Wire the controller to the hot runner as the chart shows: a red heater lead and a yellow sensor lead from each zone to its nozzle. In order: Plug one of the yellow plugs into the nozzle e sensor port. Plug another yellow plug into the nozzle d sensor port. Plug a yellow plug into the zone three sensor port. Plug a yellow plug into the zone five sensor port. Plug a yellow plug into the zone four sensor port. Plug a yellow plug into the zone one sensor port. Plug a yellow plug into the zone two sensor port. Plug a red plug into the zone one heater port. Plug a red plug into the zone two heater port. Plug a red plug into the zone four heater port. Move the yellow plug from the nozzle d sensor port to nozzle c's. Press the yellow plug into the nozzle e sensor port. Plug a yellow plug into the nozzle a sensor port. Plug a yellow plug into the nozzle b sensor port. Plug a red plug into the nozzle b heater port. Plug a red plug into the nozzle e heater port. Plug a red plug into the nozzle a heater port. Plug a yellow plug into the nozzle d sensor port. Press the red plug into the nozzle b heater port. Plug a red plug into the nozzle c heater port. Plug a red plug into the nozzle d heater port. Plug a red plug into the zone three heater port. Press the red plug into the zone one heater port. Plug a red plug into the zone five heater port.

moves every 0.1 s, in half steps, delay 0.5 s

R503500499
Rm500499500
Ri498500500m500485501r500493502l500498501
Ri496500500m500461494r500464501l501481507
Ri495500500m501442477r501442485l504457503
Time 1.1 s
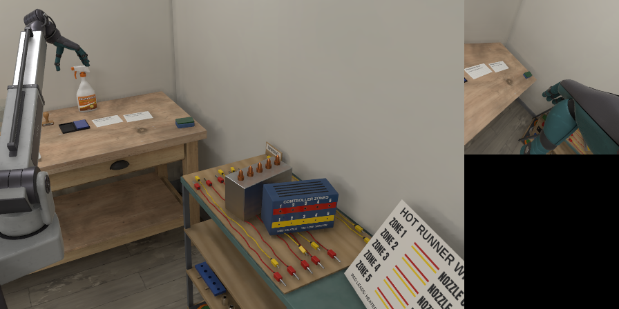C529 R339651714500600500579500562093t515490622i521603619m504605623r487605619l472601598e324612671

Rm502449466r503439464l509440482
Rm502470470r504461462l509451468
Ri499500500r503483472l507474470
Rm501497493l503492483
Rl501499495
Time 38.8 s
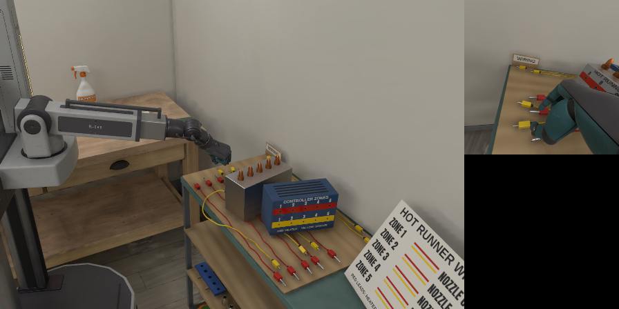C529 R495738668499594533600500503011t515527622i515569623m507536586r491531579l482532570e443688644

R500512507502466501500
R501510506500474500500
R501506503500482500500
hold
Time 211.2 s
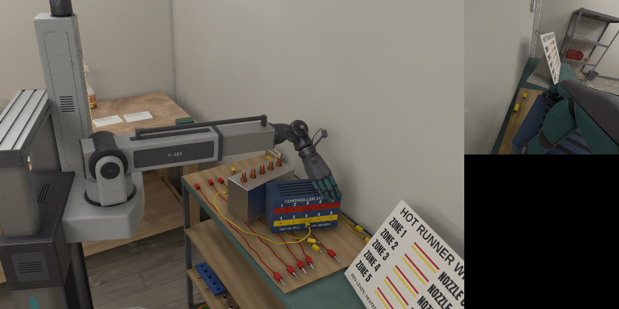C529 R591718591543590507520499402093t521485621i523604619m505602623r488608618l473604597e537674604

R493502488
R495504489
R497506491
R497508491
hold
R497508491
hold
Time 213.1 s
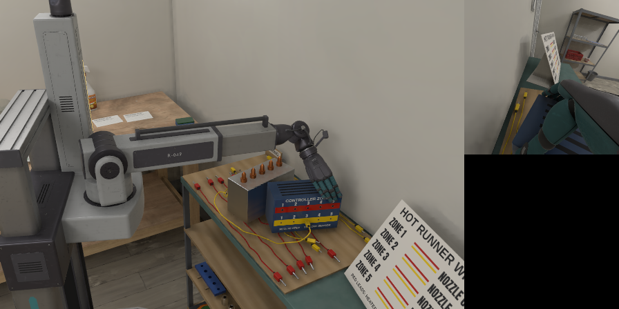C529 R592720591543590506519498402093t521483620i523604619m506603623r489608617l474605596e539675605

Rt492495496i499510493m499511493r499507495l498508493
R499502494t492496496i499507494m499508494r500507495
Rt492496496m499504497r500503498l500502498
Rt494497497i499499499r500501500l500499501
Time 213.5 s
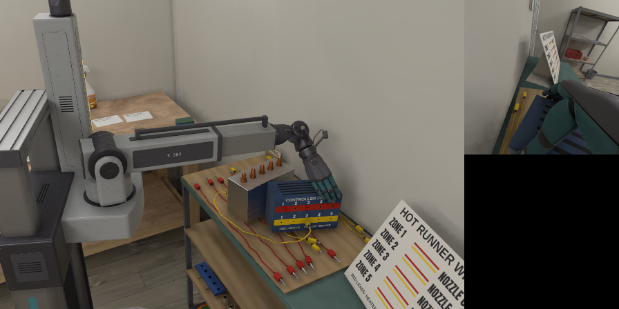C529 R592719591543590507518499402093t522479618i523607618m505605623r489611616l473606595e539675605

Rr500498501
Rt498495496r500498502
Rt499495496
hold
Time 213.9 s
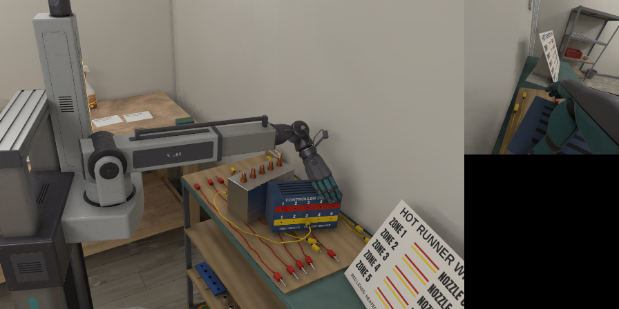C529 R592719591543590507518500402093t516476615i522618611m505617615r488620610l471616587e539675604

Rt502497497
Rt503502502
Rt503503503
Rt502502502
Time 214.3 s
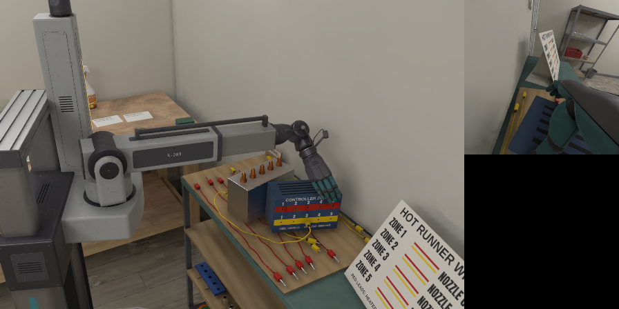C529 R592719591543590508517500402093t512477615i521617610m504619614r488620610l471615588e539675604

Rt502503501
Rt503500500i500503498m500503498r500502498l500502498
Rt502495494i500506495m500507495r500506495l499505495
Rt502491491i500509493m500509493r500508493l498506493
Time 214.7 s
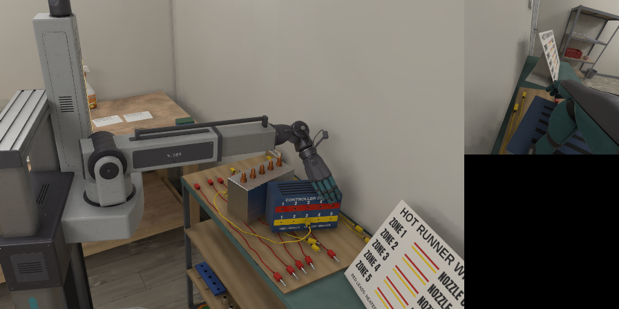C529 R592719590543590508518500402093t512472612i521617610m504619614r488620611l471615588e539675604

Rt500493492
Rt500497496m500503497
Ri500501499
hold
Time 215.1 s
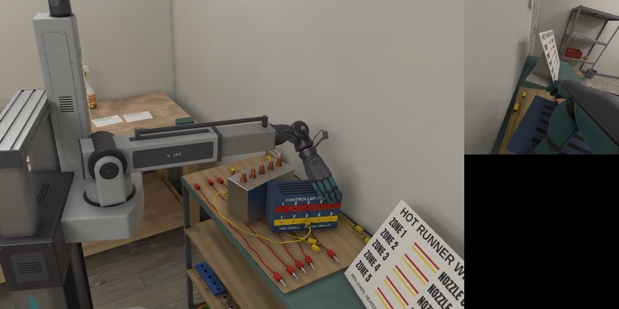C529 R592720591543590508518500402093t515475615i521619609m504620613r488621610l471616587e539675604

R503502499
R506504502
R506506502500502500500
R505506503
R505504503
R506504502
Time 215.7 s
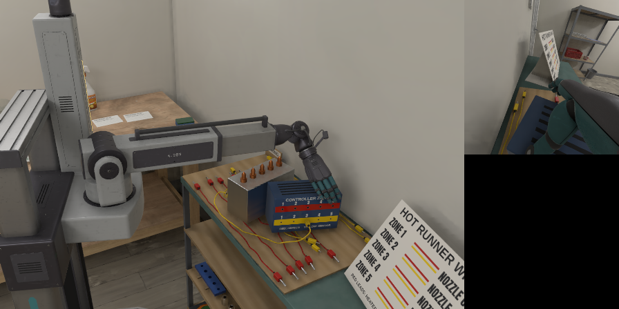C529 R592720590543590508518500402093t514467608i521627603m504628607r488628603l469621581e539675604

R506506502500502500500
R506506502
R505506503
R505506503
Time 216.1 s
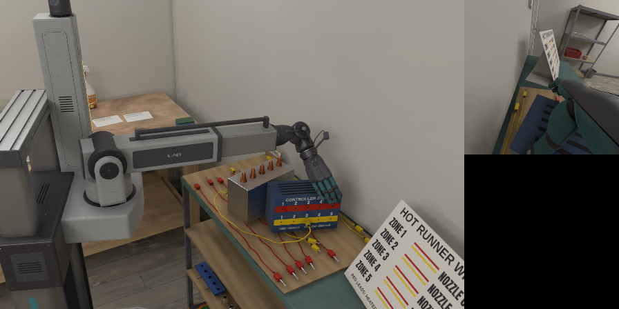C529 R593721591543590507517500401093t514467608i521627603m504628607r488628603l469621581e540676605

R504506501500502500500t501499499
hold
hold
hold
